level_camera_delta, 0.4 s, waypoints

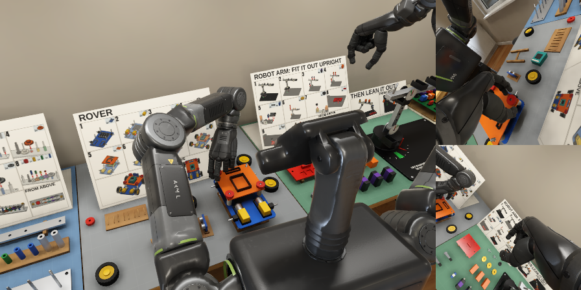R 387 348 768, 0 100 0, -67 0 74, 17, tips 15 24 124, 15 69 126, 6 44 74, -10 40 66, -21 40 59. L 1 654 661, -1 100 0, 22 0 98, 36, tips 15 -21 124, 23 -73 125, 6 -72 125, -10 -40 66, -21 -39 60. Base. Camera 758, 0 64 77, 100 0 0

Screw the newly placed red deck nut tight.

R500500500500500500501t500500501i500499500m500500500r500500500l500500501 L500497501500420500501t500500500i500500500m500499500r500500500l500500500 B500500500
